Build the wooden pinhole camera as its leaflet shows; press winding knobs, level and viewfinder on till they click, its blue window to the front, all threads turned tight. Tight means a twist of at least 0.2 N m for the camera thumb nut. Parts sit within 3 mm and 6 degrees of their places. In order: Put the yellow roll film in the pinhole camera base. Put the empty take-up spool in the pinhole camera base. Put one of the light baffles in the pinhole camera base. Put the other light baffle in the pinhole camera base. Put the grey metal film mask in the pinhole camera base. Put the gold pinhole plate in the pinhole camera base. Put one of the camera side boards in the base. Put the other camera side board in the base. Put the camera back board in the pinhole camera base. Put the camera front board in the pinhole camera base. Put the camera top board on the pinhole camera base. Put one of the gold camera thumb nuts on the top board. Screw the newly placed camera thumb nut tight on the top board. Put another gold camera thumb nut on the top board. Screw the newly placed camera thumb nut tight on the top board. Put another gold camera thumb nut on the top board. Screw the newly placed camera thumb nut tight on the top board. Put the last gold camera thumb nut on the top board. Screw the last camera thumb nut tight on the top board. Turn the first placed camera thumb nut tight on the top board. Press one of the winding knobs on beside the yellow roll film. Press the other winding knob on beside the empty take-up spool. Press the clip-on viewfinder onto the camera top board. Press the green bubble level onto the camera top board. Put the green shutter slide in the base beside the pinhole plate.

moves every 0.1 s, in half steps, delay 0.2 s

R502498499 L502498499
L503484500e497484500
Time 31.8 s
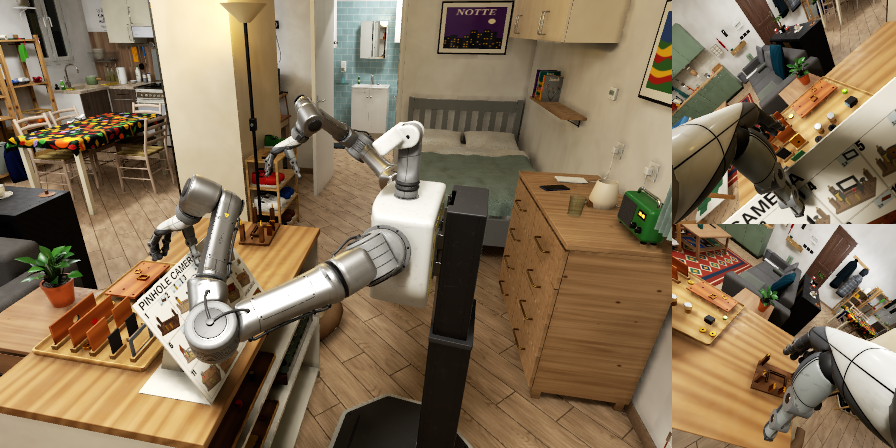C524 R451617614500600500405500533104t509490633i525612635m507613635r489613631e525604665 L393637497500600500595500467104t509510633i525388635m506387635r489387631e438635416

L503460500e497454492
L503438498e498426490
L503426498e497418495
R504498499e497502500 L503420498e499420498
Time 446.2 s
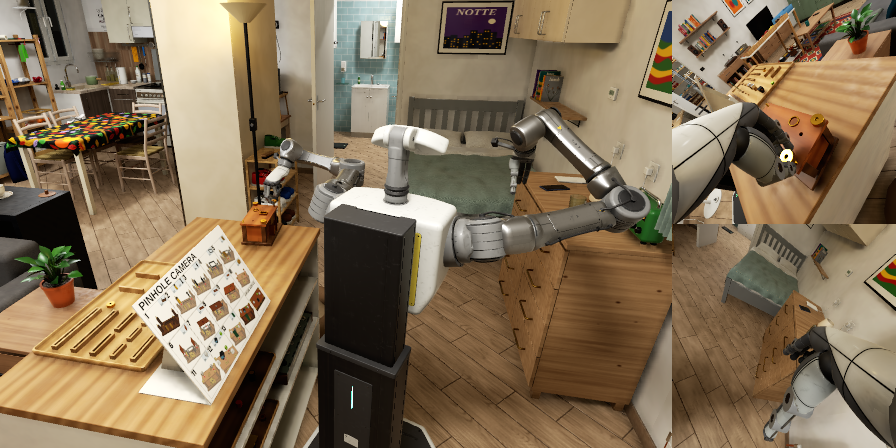C524 R651617587500600500549500587104t509490633i525612635m507613635r489613631e688604505 L431666673500600500558500581016t516466634i526435635m507433635r489454560e513624640

L500504500t499482494m500508497
L500506500t499482494
L499508498t499483495
L499498498t499483495
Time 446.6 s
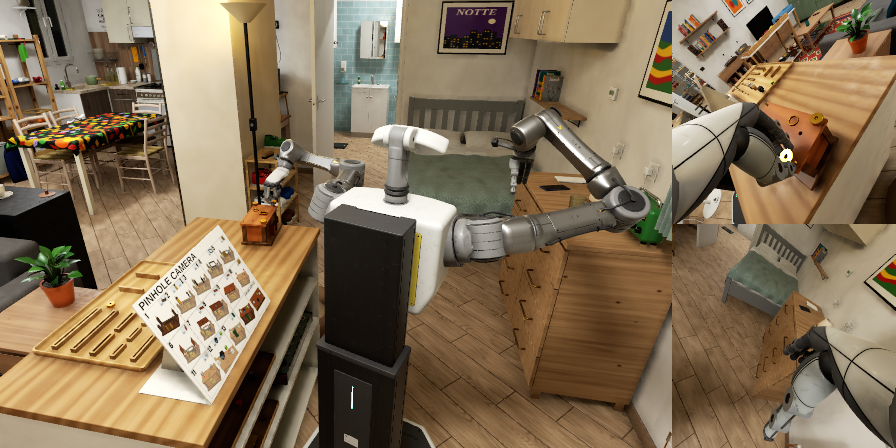C524 R651617587500600500549500587104t509490633i525612635m507613635r489613631e688604505 L431667673500600500558500581016t516466634i526435635m507433635r489454560e513624639

Lt499483495
Lt499483495
Lt499483495
L500500497t499483495
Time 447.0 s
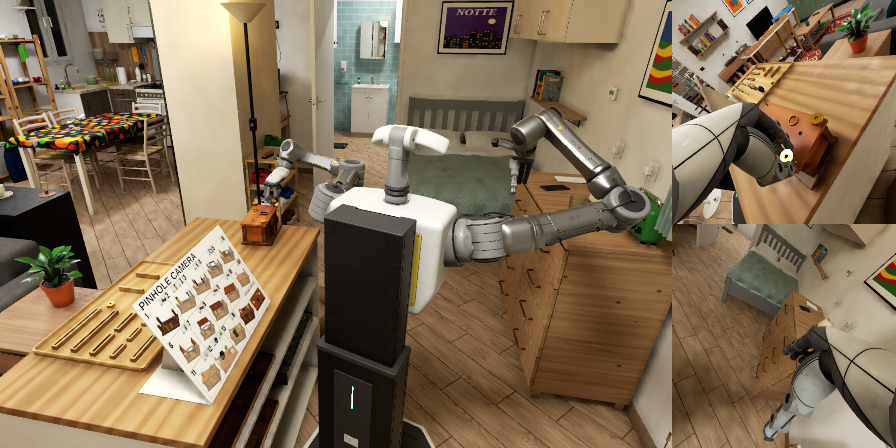C524 R651617587500600500549500587104t509490633i525612635m507613635r489613631e688605505 L431666673500600500558500581016t516466634i526435635m507433636r489454560e513625640

Lt499483495
Lt498485495i499506498m499508497
L499502498502500499500t498483495i499507498
Lt499483495m499509497
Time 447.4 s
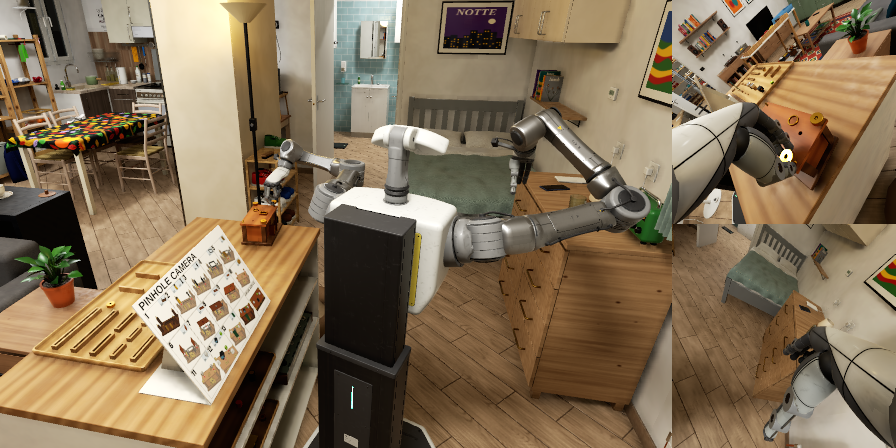C524 R651617587500600500549500587104t509490633i525612635m507613635r489613631e688604505 L431666673500600500558500581016t516466634i526435635m507433636r489454560e513625639

L500502497t498483495
Lt498483494m500509496
L500504497t498483494i498508497
L502504499t498483494
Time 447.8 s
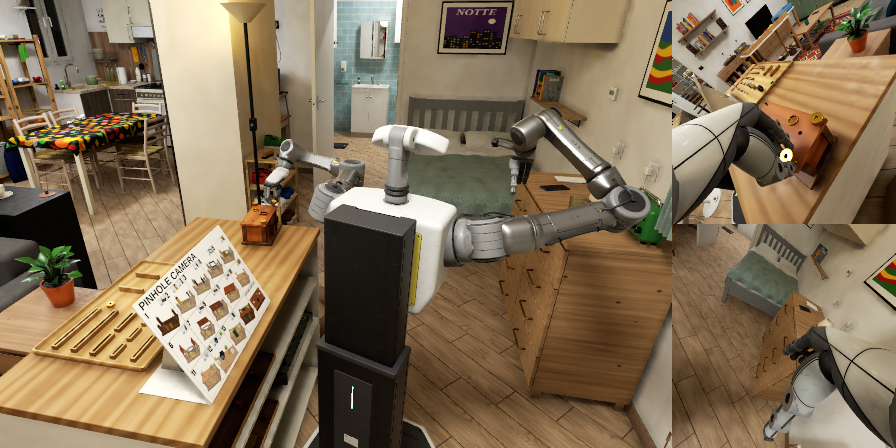C524 R651617587500600500549500587104t509490633i525612635m507613635r489613631e688604505 L431667673500600501558499581016t516466634i526435635m506433636r489454560e513624639

Lt498484495
L503502500t498484495
L501502502t498484495
Lt498484495
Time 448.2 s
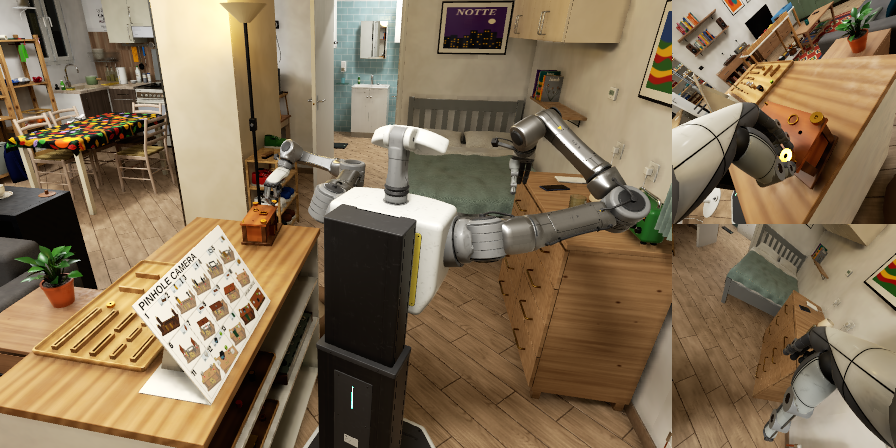C524 R651617587500600500549500587104t509490633i525612635m507613635r489613631e688604505 L431667673500600501558499581016t516466634i526434635m507433636r489454560e514625639

L498502501t498484495
L496502501t498484495
Lt498484495
L496500498t498484495
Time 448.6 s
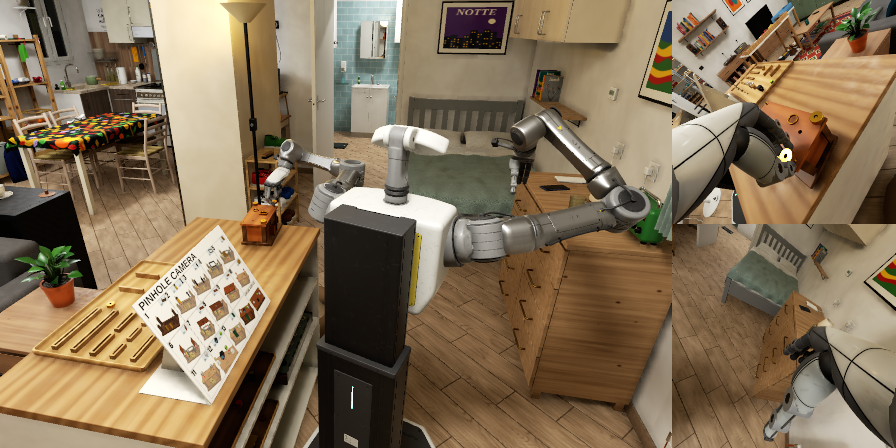C524 R651617587500600500549500587104t509490633i525612635m507613635r489613631e688604505 L431667674500600501558499581016t516466634i526434635m507433636r489454560e513625639

L498498494t498483495
Lt498483495
L500498493t498483495
Lt498483495
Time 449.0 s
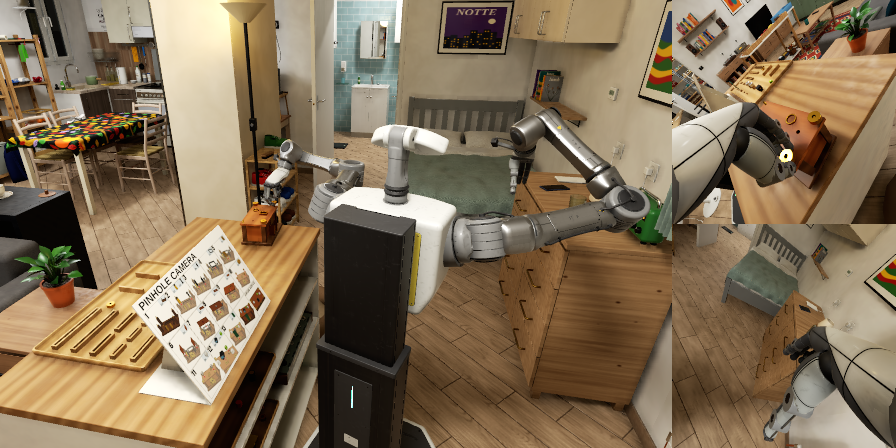C524 R651617587500600500549500587104t509490633i525612635m507613635r489613631e688604505 L431667674500600501558499581016t516466634i526435635m507433635r489454560e513625640

L501498494t498482494i499507498m500508497
L502496496t498482494
L500498497t498482494
Lt497483495
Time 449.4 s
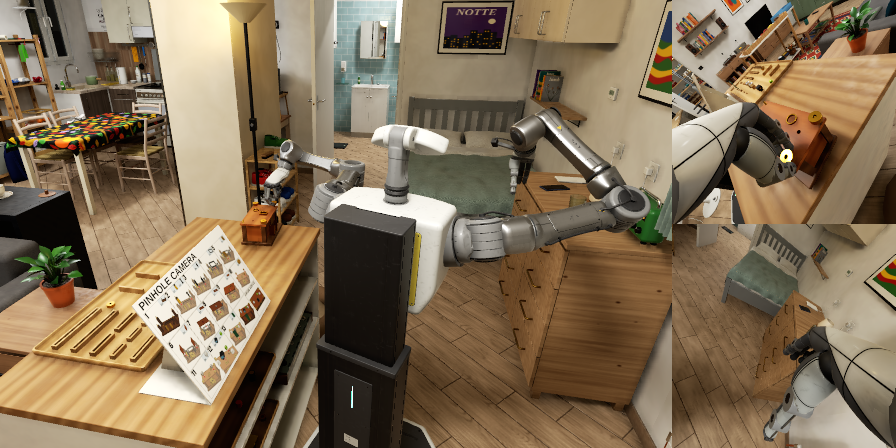C524 R651617587500600500549500587104t509490633i525612635m507613635r489613631e688604505 L431667674500600501558499581016t516467634i526435635m507434635r489454560e514625639

Lt497483495
Lt497483495
Lt497483494i498507498
Lt497483494
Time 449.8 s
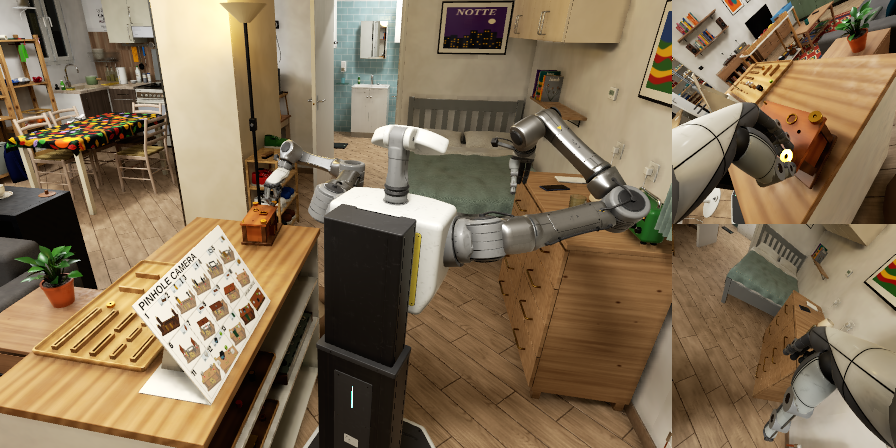C524 R651617587500600500549500587104t509490633i525612635m507613635r489613631e688604505 L431667674500600501558499581016t516466634i526435635m507433636r489454560e513625639

Lt497483495
L500500497t497483495
L500504497t497483495
L500508497t497483495
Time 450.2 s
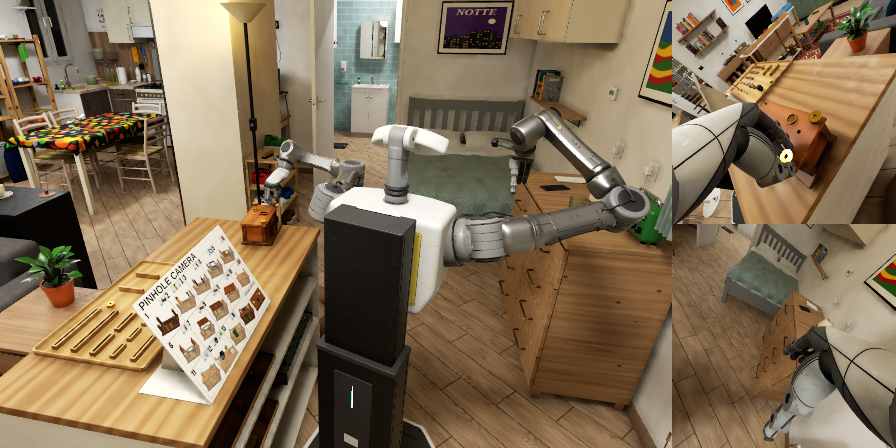C524 R651617587500600500549500587104t509490633i525612635m507613635r489613631e688604505 L431668674500600501558499581016t516466634i526435635m507433636r489454560e513625639

L500508497t497483495
L499504496t497482494
Lt497482494
Lt497482494
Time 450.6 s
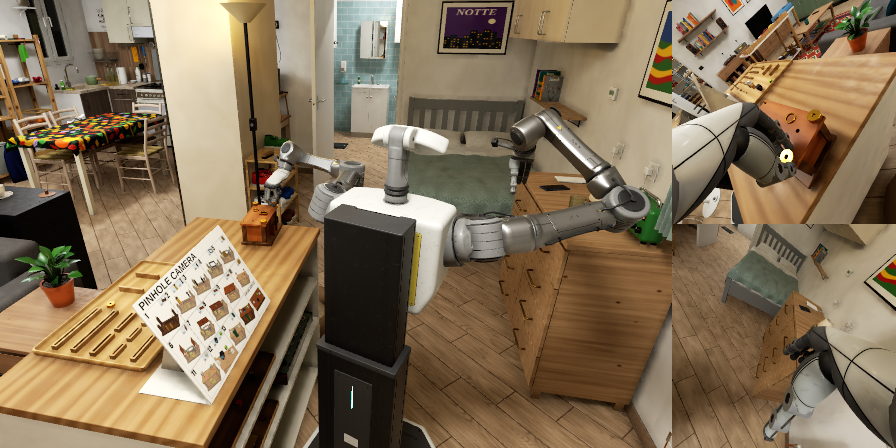C524 R651617587500600500549500587104t509490633i525612635m507613635r489613631e688604505 L431669674500600501558499581016t516467634i526435635m507434635r489454560e513626639

L500504497t497482494
L500504497500502500500t497483495i499506498m500507498
L500502497500506500500t497484495m500506498
L502502499500512500500t497484496
L503500500500522500500t497485496i499505499
L503500500500536500500t497486496e533504492
L503500500500562500500t497486496
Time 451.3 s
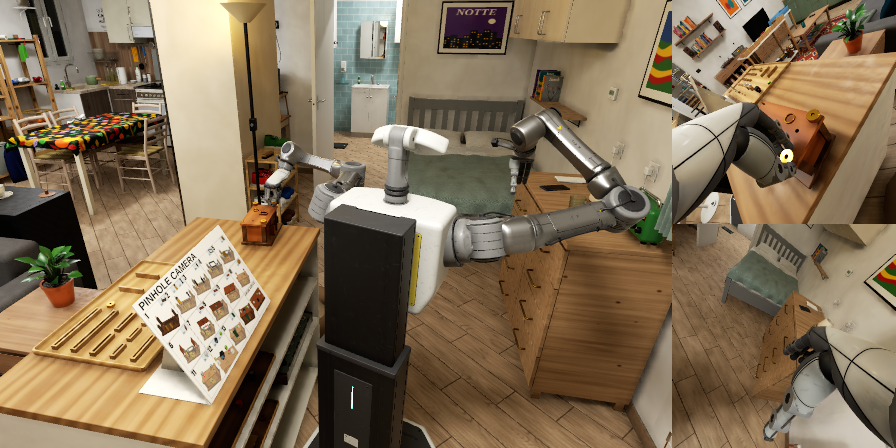C524 R651617587500600500549500587104t509490633i525612635m507613635r489613631e688604505 L431669674500600500561500579016t516467634i526435635m507434635r489454560e514626639

L503500500500586500500t497486496i498506498e575502475
L504500499501600502500t497487496
L503500498501602502500t496487496e566468476
L502500496501602502500t496488496
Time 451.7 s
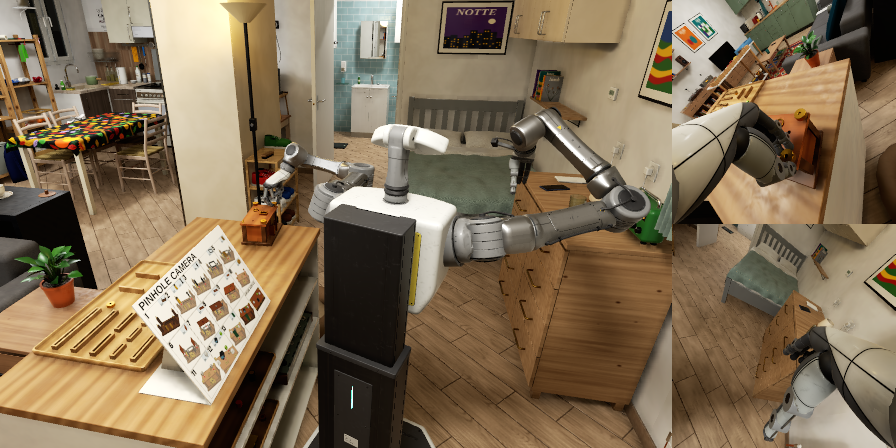C524 R651617587500600500549500587104t509490633i525612635m507613635r489613631e688604505 L431668674501600500587499549016t516466634i526434636m507433636r489454560e524627636

L502500496501598502500t496488496
L502500496501592502500t496488496
L502500496501586502500t496488496e476390500
L499500496500584500500t496488497
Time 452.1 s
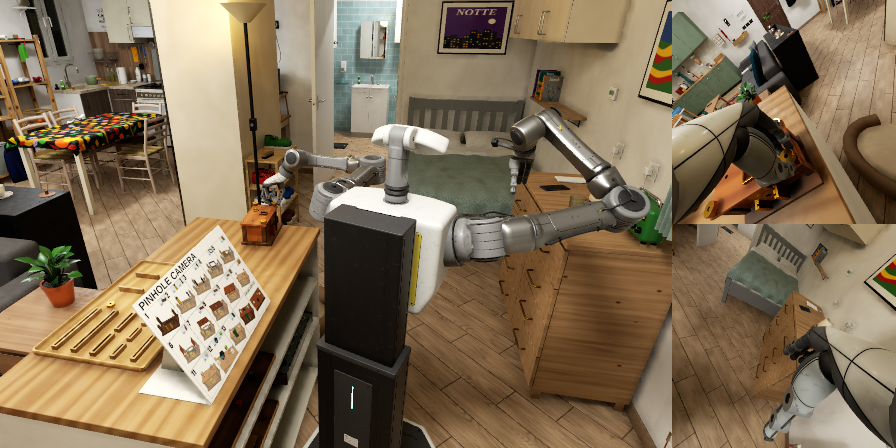C524 R651617587500600500549500587104t509490633i525612635m507613635r489613631e688604505 L431669674501600500598499480016t516466634i526434636m507433636r489454560e533616633

L499500496502586499500t496488497
L499500496502592499500t496488497
L499500496502596499500t496488496
L499500496502602499500t496488496
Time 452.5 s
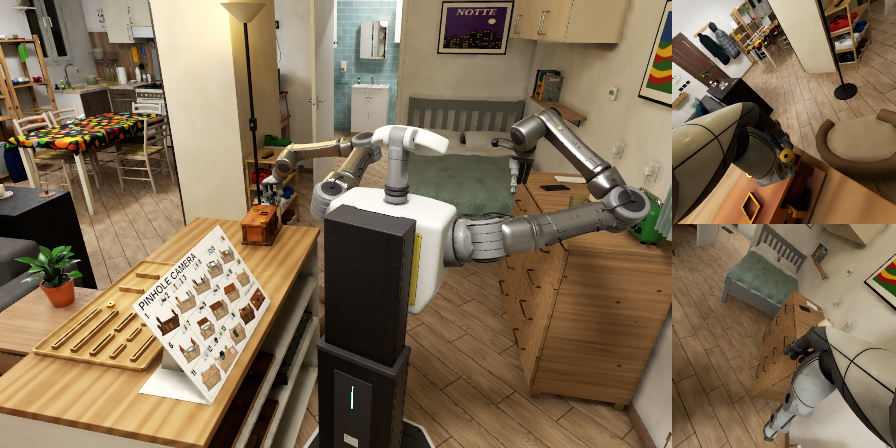C524 R651617587500600500549500587104t509490633i525612635m507613635r489613631e688605505 L431669674500600500569500428016t516466634i526434636m507433636r489454560e525595633

L498500497500602497500t496488496e398484515
L498500497500604497500t496488497
L497500495500604497500t496488496
L497500495502604499500t496487496e405514508
